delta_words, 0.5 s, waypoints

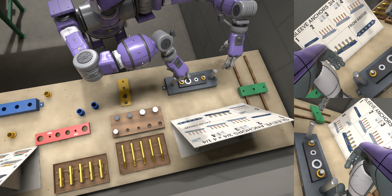R 176 767 368, 0 100 -1, 81 -1 -59, 24, tips 17 20 106, 17 74 107, 6 43 74, -10 40 66. L 404 737 447, 0 100 0, -7 0 100, 75, tips 14 -2 125, 23 -92 126, 7 -92 126, -10 -40 66. Base. Camera 920, 4 95 31, 100 -4 0

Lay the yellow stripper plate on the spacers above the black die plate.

R left 193 up 12 near 62 cw 9t499499500i500501500m500501501r500500499 L right 0 tipaway 0 open 1t500500500i500500500m500500500r500500500
